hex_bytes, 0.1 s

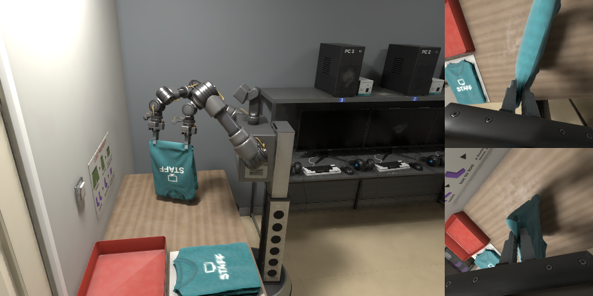R -373 640 1583, -6 97 -22, 29 23 93, 8. L -183 640 1519, -7 97 -22, 29 23 93, 10. Base. Camera 1025, 1 39 92, 100 -2 0

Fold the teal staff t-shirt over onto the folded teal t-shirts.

8128167CA84681E883F398157AD7E984F826887F28800800800
